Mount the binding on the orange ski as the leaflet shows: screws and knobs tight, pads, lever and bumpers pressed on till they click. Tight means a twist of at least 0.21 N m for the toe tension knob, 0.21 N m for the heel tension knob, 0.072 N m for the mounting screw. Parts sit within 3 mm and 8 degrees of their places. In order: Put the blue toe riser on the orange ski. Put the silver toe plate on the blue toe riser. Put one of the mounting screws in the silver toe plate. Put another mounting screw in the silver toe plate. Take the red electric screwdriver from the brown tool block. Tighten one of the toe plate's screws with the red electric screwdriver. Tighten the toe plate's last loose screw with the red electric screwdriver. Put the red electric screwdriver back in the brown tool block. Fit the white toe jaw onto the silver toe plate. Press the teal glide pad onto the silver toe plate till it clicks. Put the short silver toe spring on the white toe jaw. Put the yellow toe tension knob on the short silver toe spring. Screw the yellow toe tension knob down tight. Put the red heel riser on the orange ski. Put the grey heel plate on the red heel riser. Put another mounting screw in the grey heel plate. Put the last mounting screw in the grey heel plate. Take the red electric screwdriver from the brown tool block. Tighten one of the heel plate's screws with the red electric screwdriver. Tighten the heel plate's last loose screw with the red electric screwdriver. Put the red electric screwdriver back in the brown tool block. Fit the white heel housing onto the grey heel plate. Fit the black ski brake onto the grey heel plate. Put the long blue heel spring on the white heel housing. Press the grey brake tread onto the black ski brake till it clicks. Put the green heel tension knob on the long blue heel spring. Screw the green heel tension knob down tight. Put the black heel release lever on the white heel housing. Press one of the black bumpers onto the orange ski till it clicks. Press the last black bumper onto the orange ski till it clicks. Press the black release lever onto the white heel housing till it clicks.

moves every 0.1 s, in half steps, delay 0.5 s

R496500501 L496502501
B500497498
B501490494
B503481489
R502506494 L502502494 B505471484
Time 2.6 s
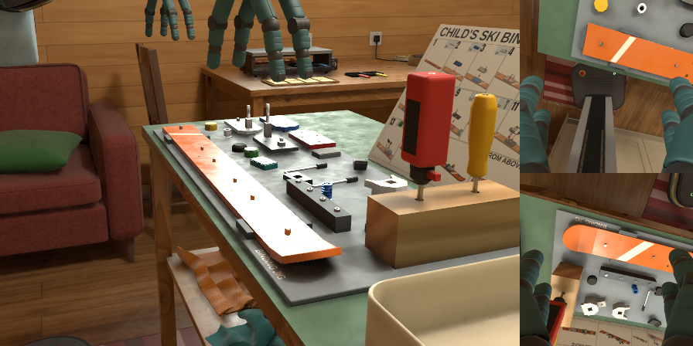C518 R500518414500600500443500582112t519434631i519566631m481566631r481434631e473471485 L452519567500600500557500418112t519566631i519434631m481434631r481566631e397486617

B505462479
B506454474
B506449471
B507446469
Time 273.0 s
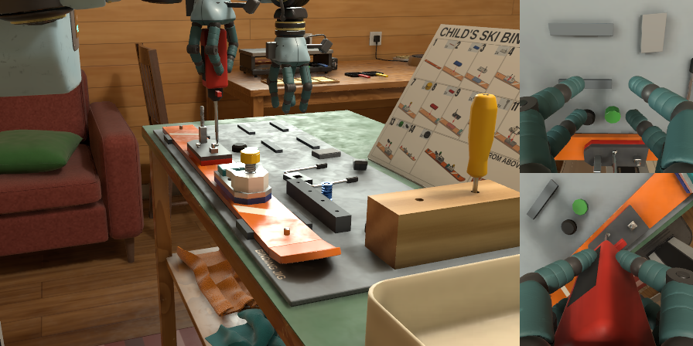C518 R480532517501600502460502408015t520485628i519516628m481517629r481481630e496484448 L516552535500600500534500406039t519528631i519472631m481472631r481528631e446495575

hold
hold
hold
hold
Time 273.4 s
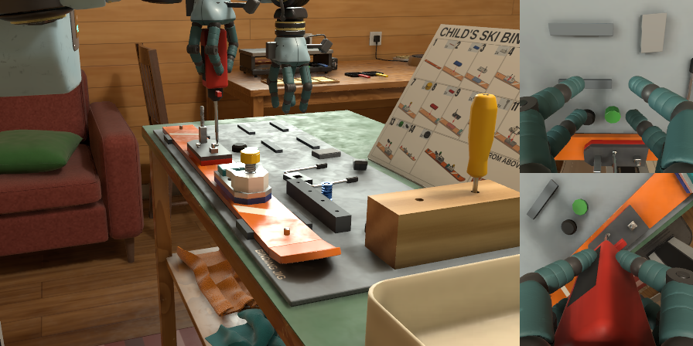C518 R480532517501600502460502408015t520485628i519516628m481517629r481481630e496484448 L516552535500600500534500406039t519528631i519472631m481472631r481528631e446495575

hold
hold
hold
hold
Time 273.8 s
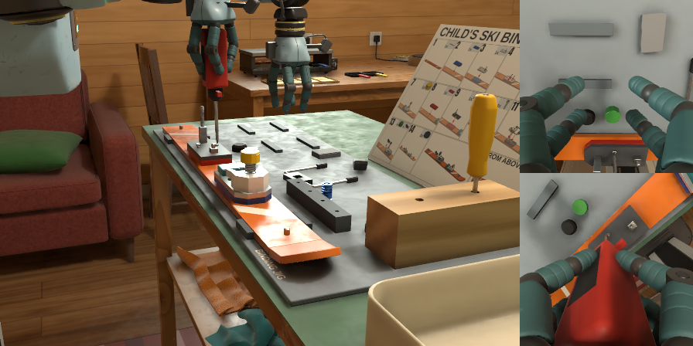C518 R480532517501600502460502408015t520485628i519516628m481517629r481481630e496484448 L516552535500600500534500406039t519528631i519472631m481472631r481528631e446495575

hold
hold
hold
hold
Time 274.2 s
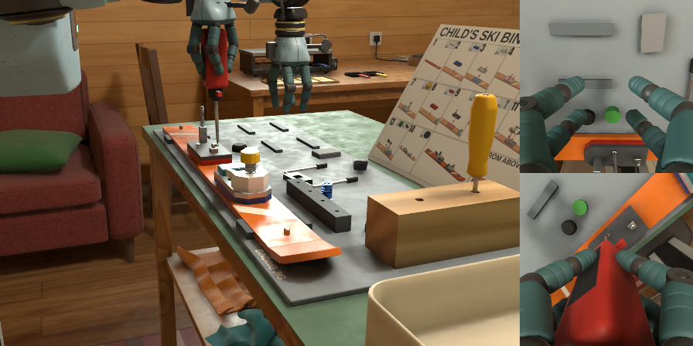C518 R480532517501600502460502408015t520485628i519516628m481517629r481481630e496484448 L516552535500600500534500406039t519528631i519472631m481472631r481528631e446495575

hold
R500516506
hold
hold
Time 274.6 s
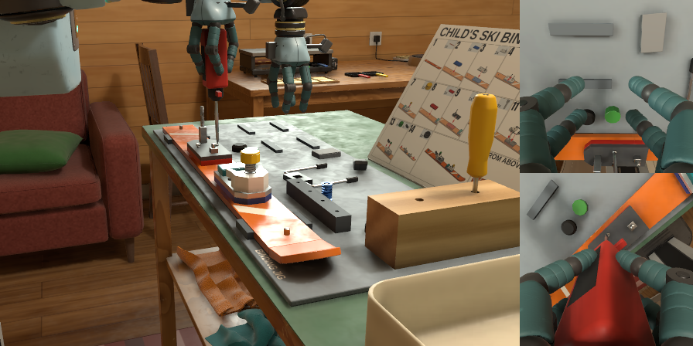C518 R480532517501600502460502408015t520485628i519516628m481517629r481481630e496484448 L516552535500600500534500406039t519528631i519472631m481472631r481528631e446495575

hold
hold
hold
hold
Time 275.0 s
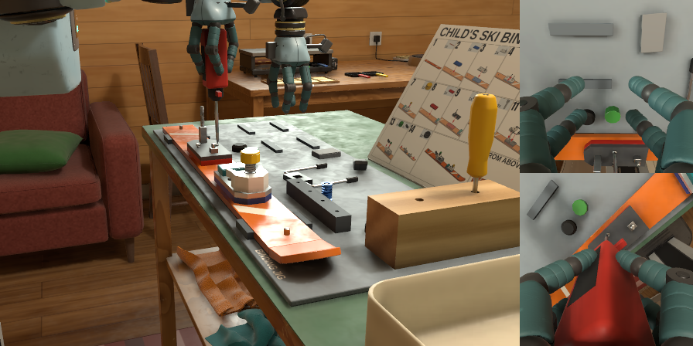C518 R480532517501600502460502408015t520485628i519516628m481517629r481481630e496484448 L516552535500600500534500406039t519528631i519472631m481472631r481528631e446495575

hold
hold
hold
hold
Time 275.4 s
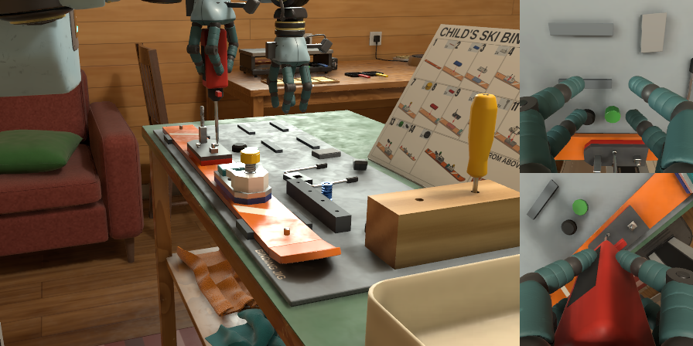C518 R480532517501600502460502408015t520485628i519516628m481517629r481481630e496484448 L516552535500600500534500406039t519528631i519472631m481472631r481528631e446495575

hold
hold
hold
R501518504
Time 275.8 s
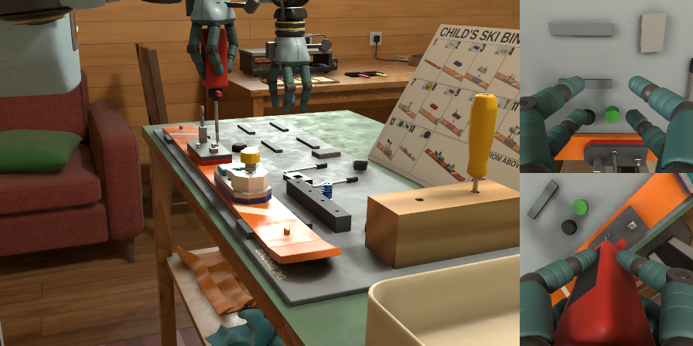C518 R480532517501600502460502408015t520485628i519516628m481517629r481481630e496484448 L516552535500600500534500406039t519528631i519472631m481472631r481528631e446495575

hold
hold
hold
hold
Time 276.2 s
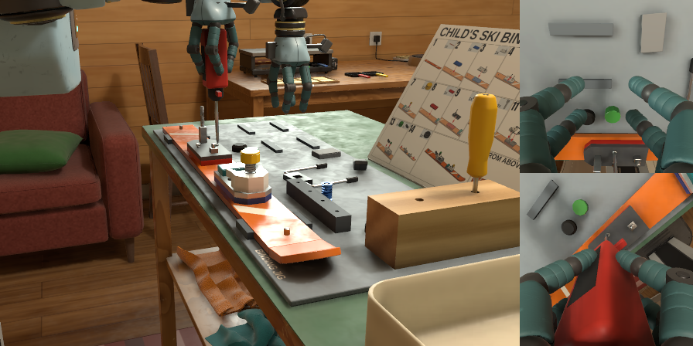C518 R480532517501600502460502408015t520485628i519516628m481517629r481481630e496484448 L516552535500600500534500406039t519528631i519472631m481472631r481528631e446495575

hold
R500518506
hold
hold
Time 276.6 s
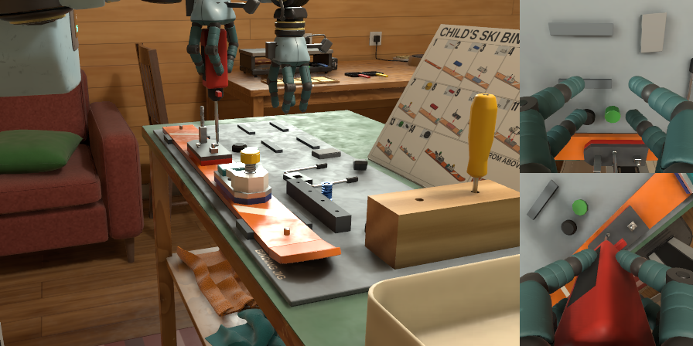C518 R480532517501600502460502408015t520485628i519516628m481517629r481481630e496484448 L516552535500600500534500406039t519528631i519472631m481472631r481528631e446495575

hold
hold
hold
hold
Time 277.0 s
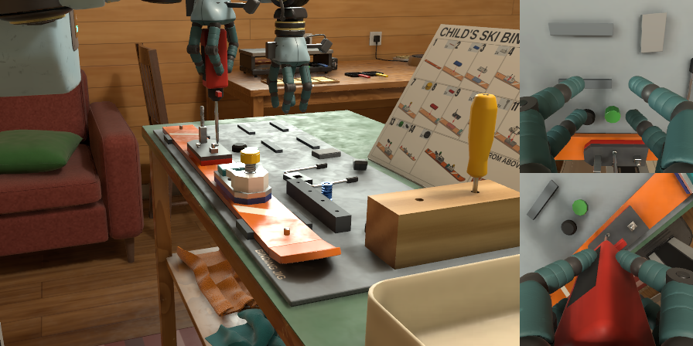C518 R480532517501600502460502408015t520485628i519516628m481517629r481481630e496484448 L516552535500600500534500406039t519528631i519472631m481472631r481528631e446495575

hold
hold
R501520504
hold
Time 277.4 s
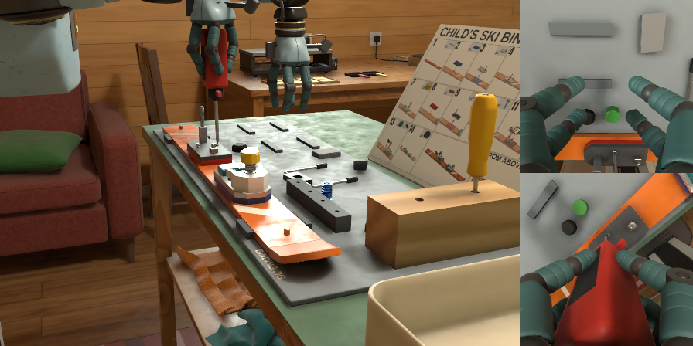C518 R480532517501600502460502408015t520485628i519516628m481517629r481481630e496484448 L516552535500600500534500406039t519528631i519472631m481472631r481528631e446495575

hold
hold
hold
hold
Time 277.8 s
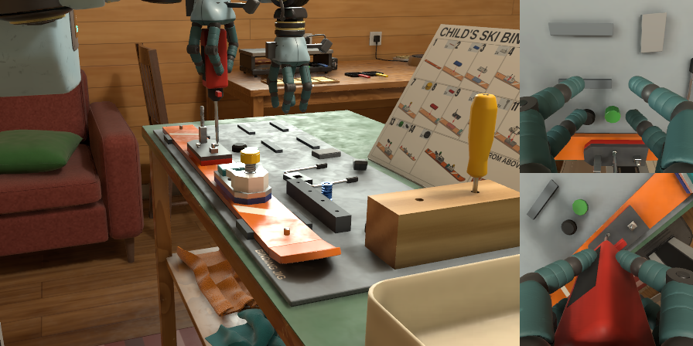C518 R480532517501600502460502408015t520485628i519516628m481517629r481481630e496484448 L516552535500600500534500406039t519528631i519472631m481472631r481528631e446495575

hold
hold
hold
hold
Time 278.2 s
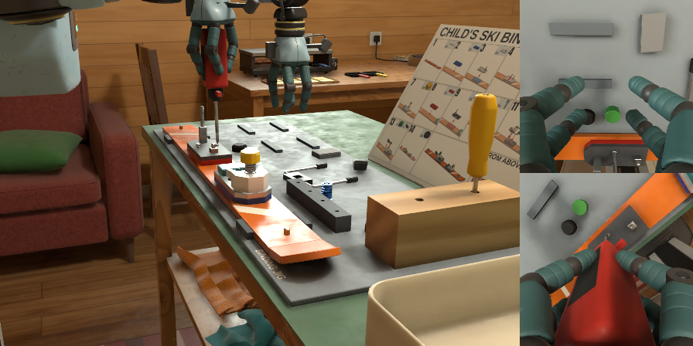C518 R480532517501600503460503408015t520485628i519516628m481517629r481481630e496484448 L516552535500600500534500406039t519528631i519472631m481472631r481528631e446495575

hold
hold
hold
hold
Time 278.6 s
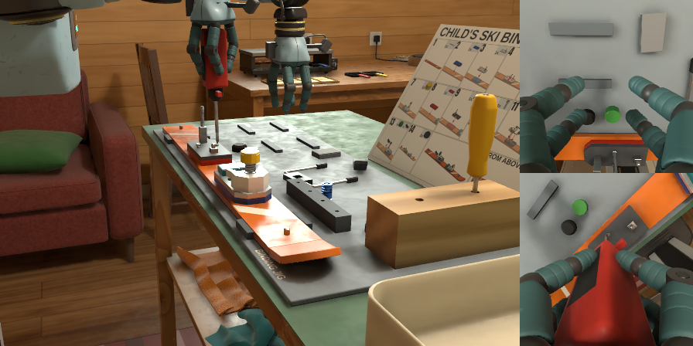C518 R480532517501600502460503408015t520485628i519516628m481517629r481481630e496484448 L516552535500600500534500406039t519528631i519472631m481472631r481528631e446495575

hold
R500522506
hold
hold
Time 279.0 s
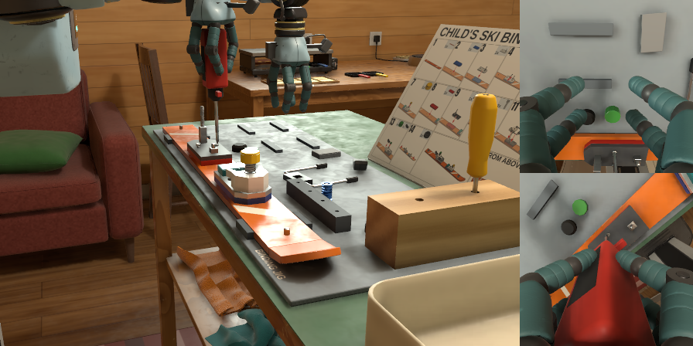C518 R480532517501600502460503408015t520485628i519516628m481517629r481481630e496484448 L516552535500600500534500406039t519528631i519472631m481472631r481528631e446495575

hold
hold
hold
hold
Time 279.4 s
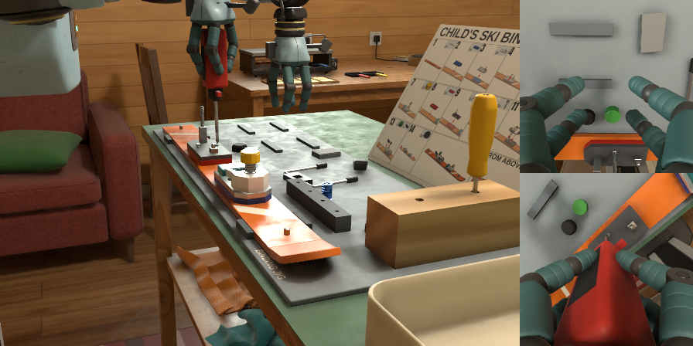C518 R480532517501600503460503408015t520485628i519516628m481517629r481481630e496484448 L516552535500600500534500406039t519528631i519472631m481472631r481528631e446495575

hold
hold
hold
hold
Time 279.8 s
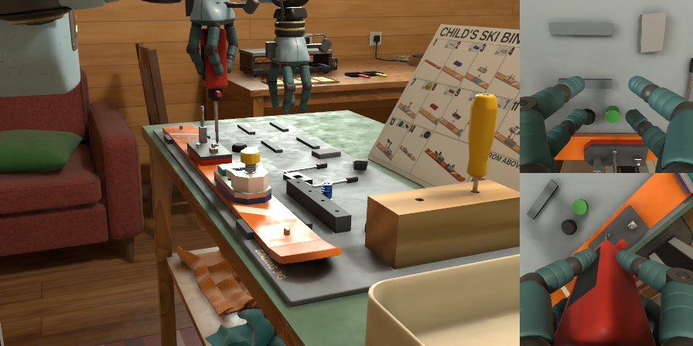C518 R480532517501600503460503408015t520485628i519516628m481517629r481481630e496484448 L516552535500600500534500406039t519528631i519472631m481472631r481528631e446495575

hold
hold
hold
hold
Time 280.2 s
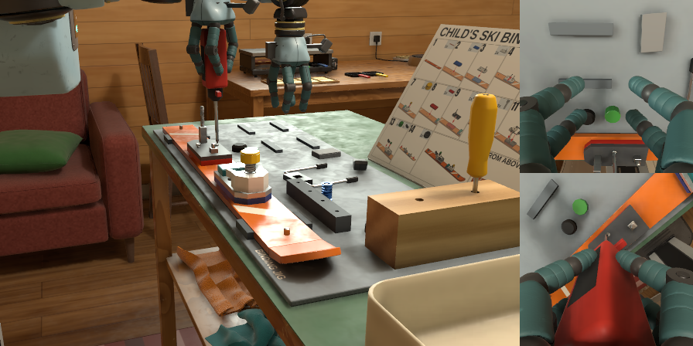C518 R480532517501600503460503408015t520485628i519516628m481517629r481481630e496484448 L516552535500600500534500406039t519528631i519472631m481472631r481528631e446495575

R503524505
hold
hold
hold
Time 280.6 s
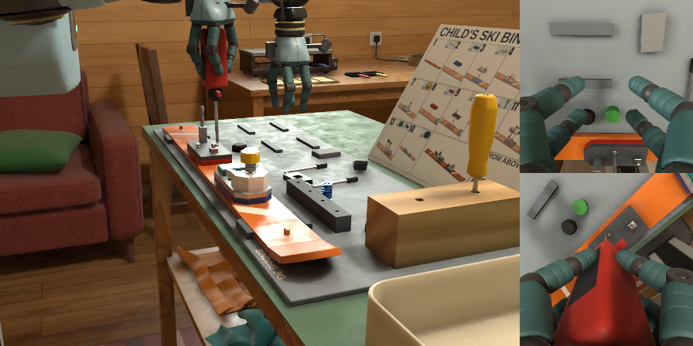C518 R480532517501600503460503408015t520485628i519516628m481517629r481481630e496484448 L516552535500600500534500406039t519528631i519472631m481472631r481528631e446495575

hold
hold
R500524506
hold
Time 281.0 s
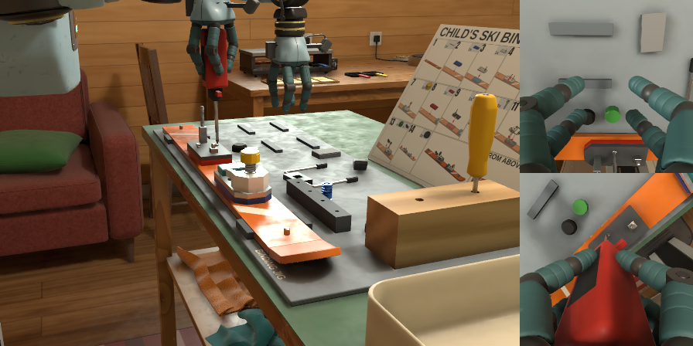C518 R480532517501600503460503408015t520485628i519516628m481517629r481481630e496484448 L516552535500600500534500406039t519528631i519472631m481472631r481528631e446495575

hold
hold
hold
hold
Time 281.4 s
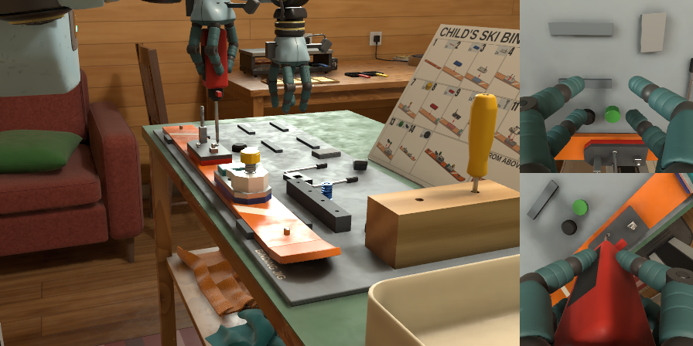C518 R480532517501600503460503408015t520485628i519516628m481517629r481481630e496484448 L516552535500600500534500406039t519528631i519472631m481472631r481528631e446495575

hold
hold
hold
hold
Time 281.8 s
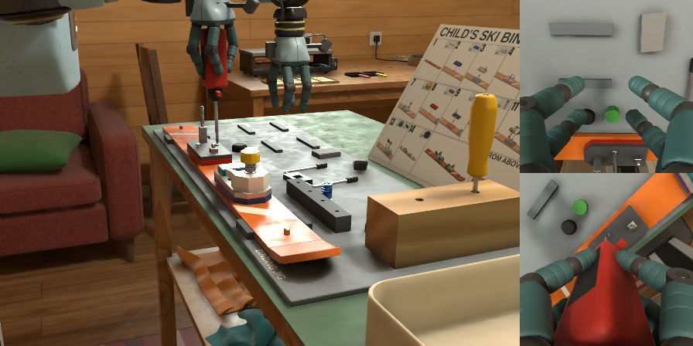C518 R480532517501600503460503408015t520485628i519516628m481517629r481481630e496485448 L516552535500600500534500406039t519528631i519472631m481472631r481528631e446495575

hold
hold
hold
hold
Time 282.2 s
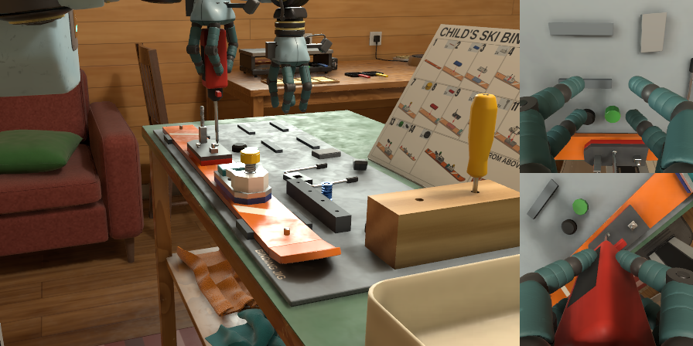C518 R480532517501600503460503408015t520485628i519516628m481517629r481481630e496485448 L516552535500600500534500406039t519528631i519472631m481472631r481528631e446495575

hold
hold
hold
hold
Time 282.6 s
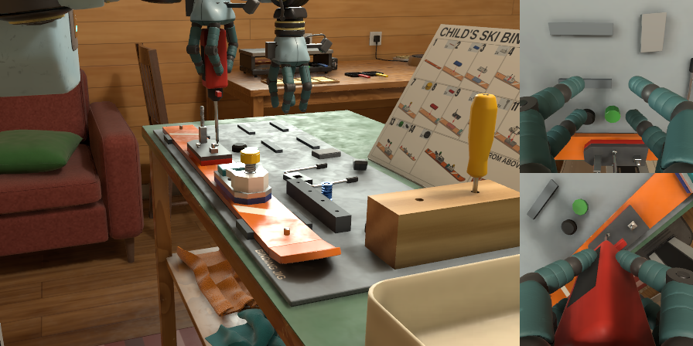C518 R480532517501600503460503408015t520485628i519516628m481517629r481481630e496484448 L516552535500600500534500406039t519528631i519472631m481472631r481528631e446495575

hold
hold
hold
R503520505500496500500
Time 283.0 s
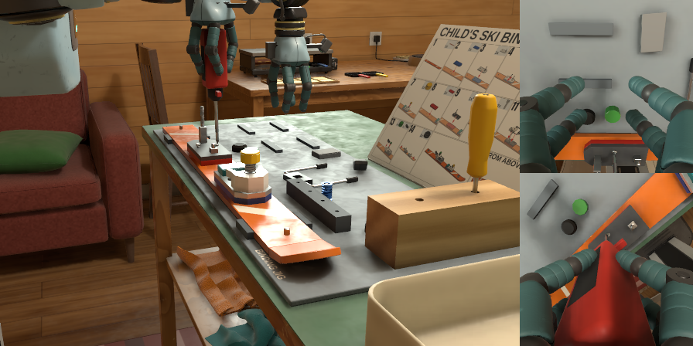C518 R480532517501600503460503408015t520485628i519516628m481517629r481481630e496485448 L516552535500600500534500406039t519528631i519472631m481472631r481528631e446495575

R503514505500492500500
R502510507500486500500
R500504506498486499500
R500504506498488499500
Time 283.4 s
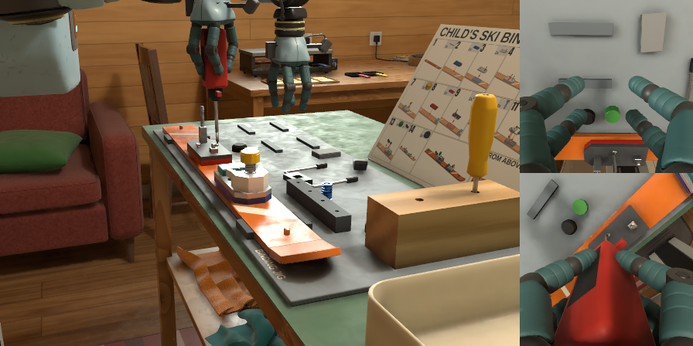C518 R480532517501600503460503408015t520485628i519516628m481517629r481481630e496485448 L516552535500600500534500406039t519528631i519472631m481472631r481528631e446495575

R498502506
R499496504500502500500
R499488504500510500500
R499480504500514500500
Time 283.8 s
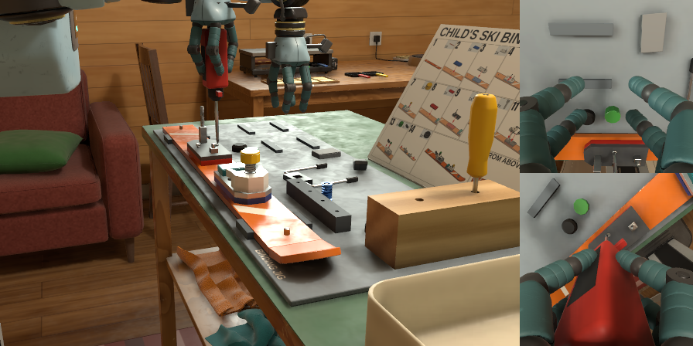C518 R480532517501600503463503407015t520485628i519516628m481517629r481481630e496485448 L516552535500600500534500406039t519528631i519472631m481472631r481528631e446495575

R499474504500514500500
R497480503500510500500
hold
hold
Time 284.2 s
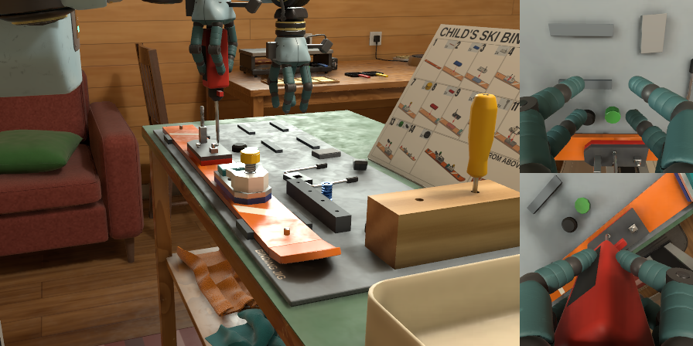C518 R480532517501600502467502406015t520485628i519516628m481517629r481481630e496484448 L516552535500600500534500406039t519528631i519472631m481472631r481528631e446495575

hold
hold
R499504504
R499506504
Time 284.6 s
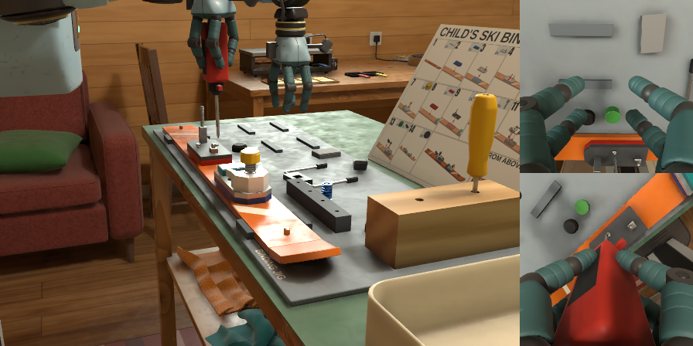C518 R480529517501600502461502408015t520485628i519516629m481517630r481481630e496483448 L516552535500600500534500406039t519528631i519472631m481472631r481528631e445495575

R499510504
R499510504
R499512504
R499512504
R499514504
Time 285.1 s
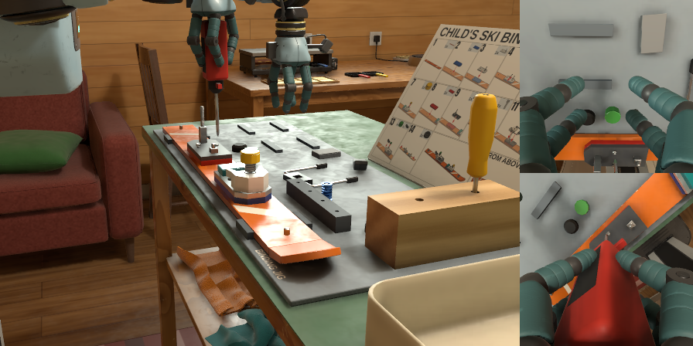C518 R480528517501600502460502409015t520485628i519516629m481517630r481481630e496482448 L516552535500600500534500406039t519528631i519472631m481472631r481528631e445495575

R499514504
R499516504
R498514506
R498512506
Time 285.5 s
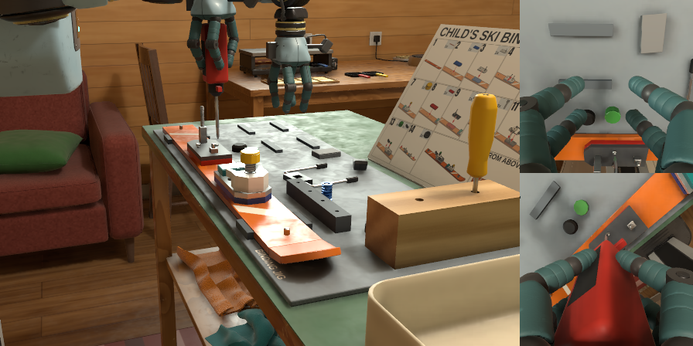C518 R480530517501600502460502409015t520485628i519516629m481517630r481481630e496483448 L516552535500600500534500406039t519528631i519472631m481472631r481528631e445495575

hold
hold
hold
hold
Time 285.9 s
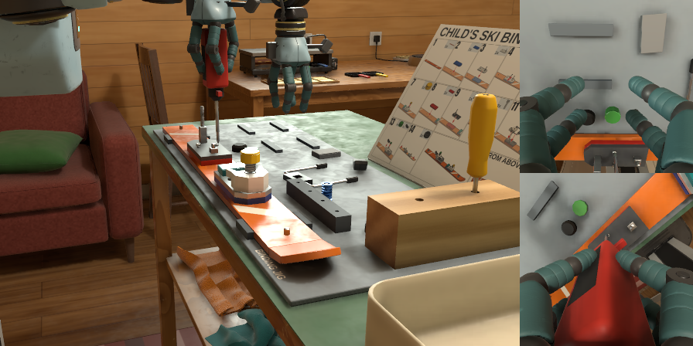C518 R480532517501600502460502408015t520485628i519516628m481517629r481481630e496484448 L516552535500600500534500406039t519528631i519472631m481472631r481528631e445495575

R501512504
hold
hold
hold
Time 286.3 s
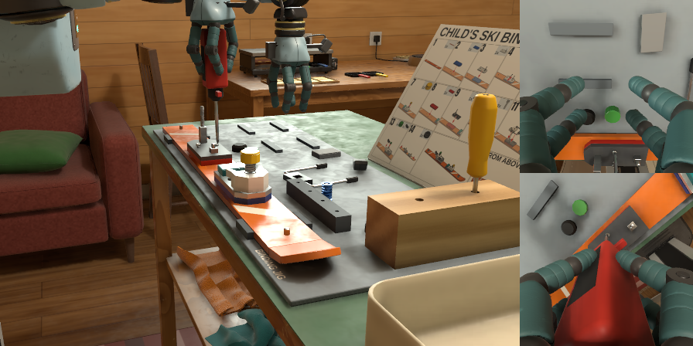C518 R480532517501600502460503409015t520485628i519516628m481517629r481481630e496484448 L516552535500600500534500406039t519528631i519472631m481472631r481528631e446495575

hold
hold
hold
hold
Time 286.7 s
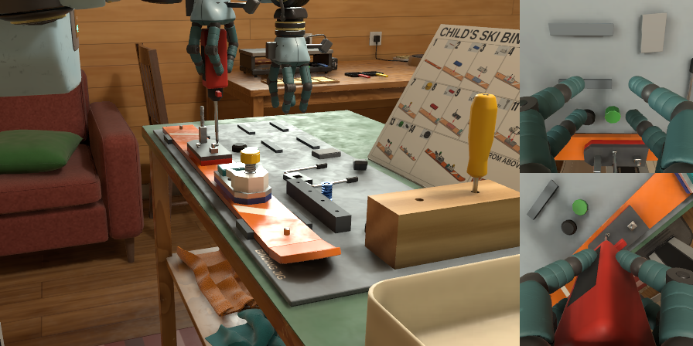C518 R480532517501600503460503409015t520485628i519516628m481517629r481481630e496484448 L516552535500600500534500406039t519528631i519472631m481472631r481528631e446495575

hold
hold
hold
R500514506
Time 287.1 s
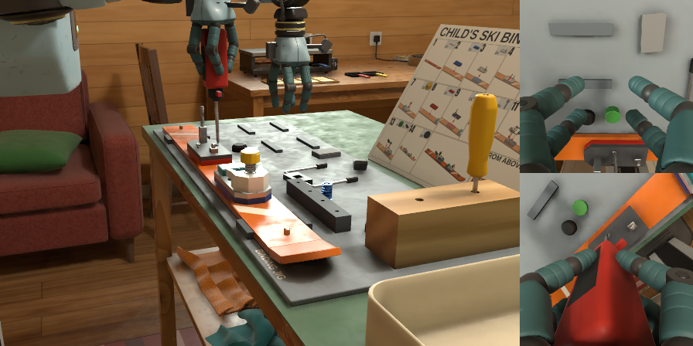C518 R480532517501600503460503409015t520485628i519516628m481517629r481481630e496484448 L516552535500600500534500406039t519528631i519472631m481472631r481528631e446495575

hold
hold
hold
R501514504
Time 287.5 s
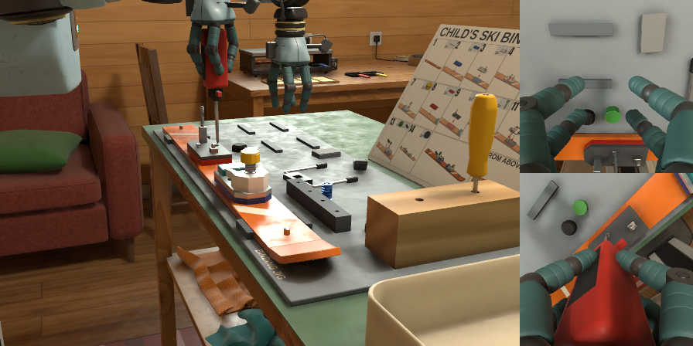C518 R480532517501600503460503409015t520485628i519516628m481517629r481481630e496484448 L516552535500600500534500406039t519528631i519472631m481472631r481528631e446495575

hold
hold
hold
hold
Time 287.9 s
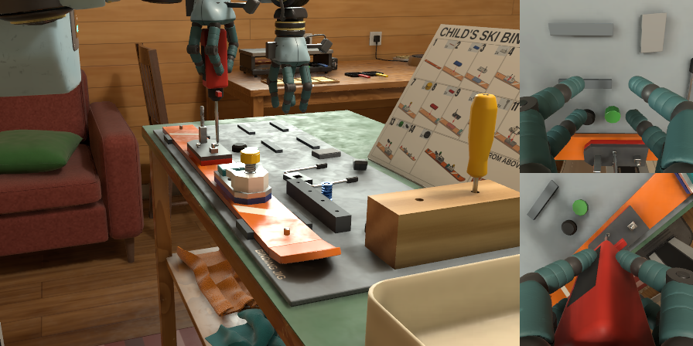C518 R480532517501600503460503409015t520485628i519516628m481517629r481481630e496484448 L516552535500600500534500406039t519528631i519472631m481472631r481528631e446495575

hold
hold
hold
hold
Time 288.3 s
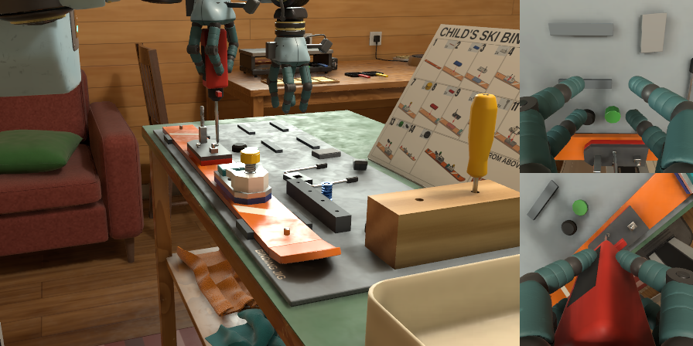C518 R480532517501600503460503409015t520485628i519516628m481517629r481481630e496484448 L516552535500600500534500406039t519528631i519472631m481472631r481528631e446495575

R500516506
hold
hold
hold
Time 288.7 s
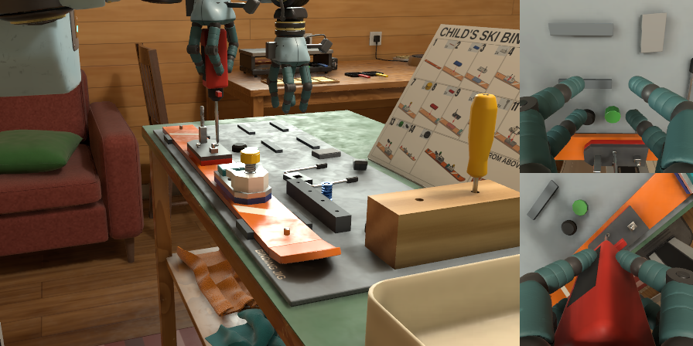C518 R480532517501600503460503409015t520485628i519516628m481517629r481481630e496484448 L516552535500600500534500406039t519528631i519472631m481472631r481528631e446495575

hold
R501516504
hold
hold
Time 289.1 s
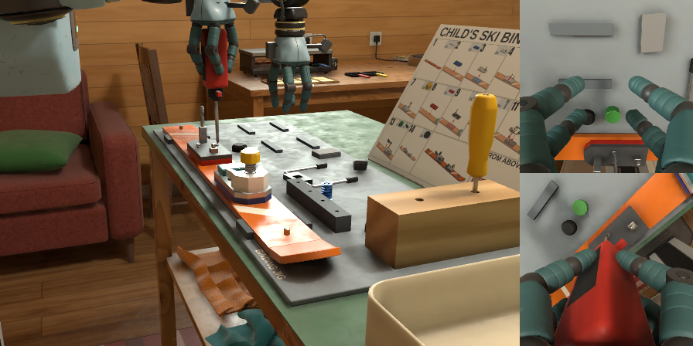C518 R480532517501600503460503409015t520485628i519516628m481517629r481481630e496484448 L516552535500600500534500406039t519528631i519472631m481472631r481528631e446495575

hold
hold
hold
hold
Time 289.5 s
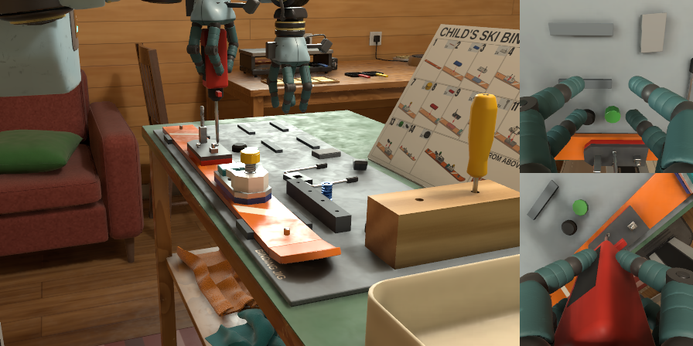C518 R480532517501600503460503409015t520485628i519516628m481517629r481481630e496484448 L516552535500600500534500406039t519528631i519472631m481472631r481528631e446495575

hold
hold
R501518504
hold
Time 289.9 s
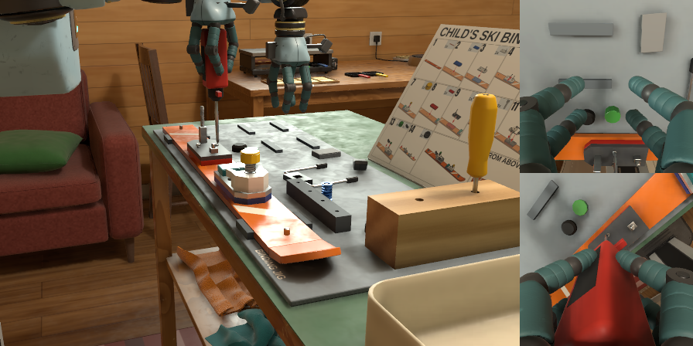C518 R480532517501600503460503409015t520485628i519516628m481517629r481481630e496484448 L516552535500600500534500406039t519528631i519472631m481472631r481528631e446495575

hold
hold
hold
hold
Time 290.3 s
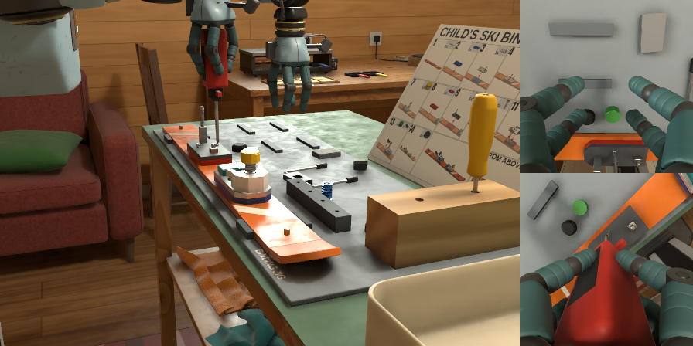C518 R480532517501600503460503409015t520485628i519516628m481517629r481481630e496484448 L516552535500600500534500406039t519528631i519472631m481472631r481528631e446495575

hold
hold
hold
hold
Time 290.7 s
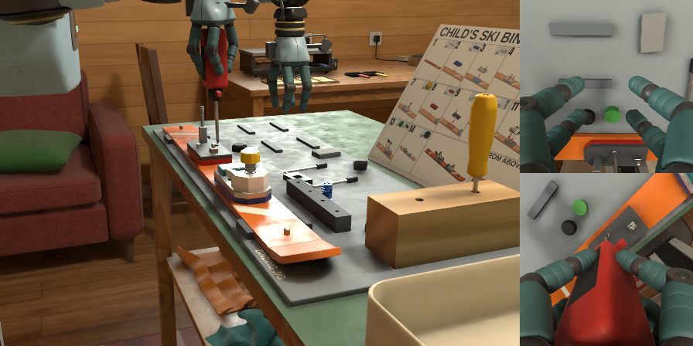C518 R480532517501600503460503409015t520485628i519516628m481517629r481481630e496484448 L516552535500600500534500406039t519528631i519472631m481472631r481528631e446495575

hold
hold
R500520506
hold
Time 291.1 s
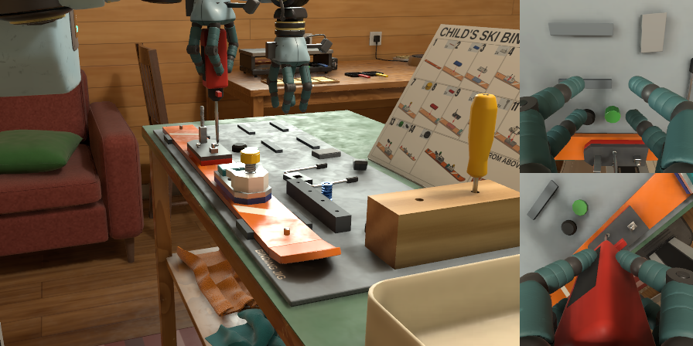C518 R480532517501600503460503409015t520485628i519516628m481517629r481481630e496484448 L516552535500600500534500406039t519528631i519472631m481472631r481528631e446495575

hold
hold
hold
hold
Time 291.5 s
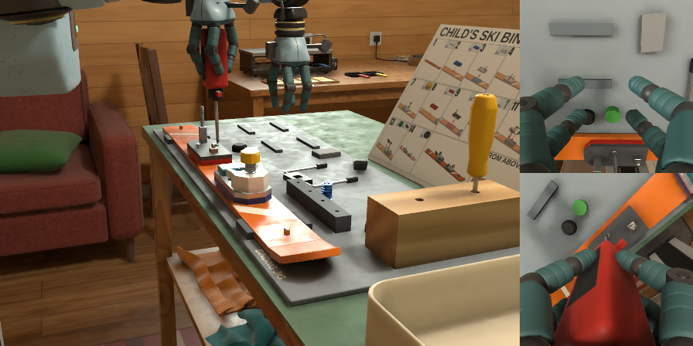C518 R480532517501600503460503409015t520485628i519516628m481517629r481481630e496484448 L516552535500600500534500406039t519528631i519472631m481472631r481528631e446495575

hold
hold
hold
hold
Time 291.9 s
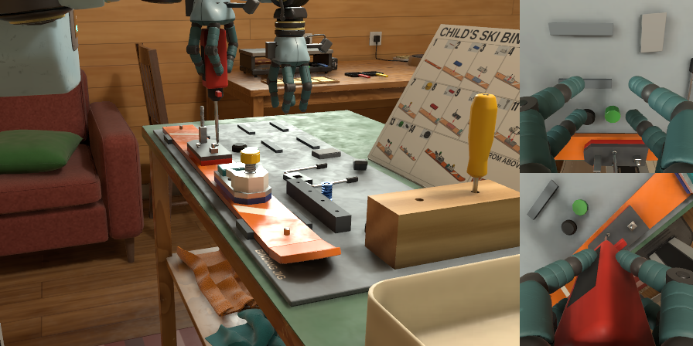C518 R480532517501600503460503409015t520485628i519516628m481517629r481481630e496484448 L516552535500600500534500406039t519528631i519472631m481472631r481528631e446495575

hold
hold
hold
hold
